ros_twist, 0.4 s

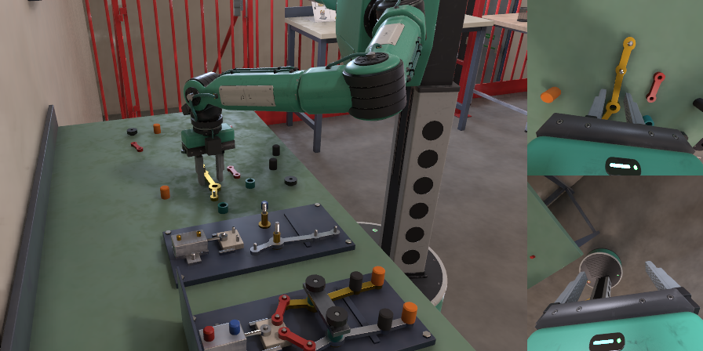R 456 -321 1143, -1 0 -100, -9 -100 0, 110. L 539 415 878, 0 0 -100, -93 -36 0, 34. Base. Camera 471 1393 1397, -5 -88 -47, -100 6 0

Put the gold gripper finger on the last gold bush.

right_twist: {linear: {x: 0.000, y: 0.000, z: 0.000}, angular: {x: 0.00, y: 0.00, z: 0.00}}
right_gripper: {position: 0.110}
left_twist: {linear: {x: 0.000, y: -0.001, z: -0.005}, angular: {x: 0.00, y: 0.01, z: -0.02}}
left_gripper: {position: 0.000}
cmd_vel: {linear: {x: 0.000, y: 0.000}, angular: {z: 0.000}}
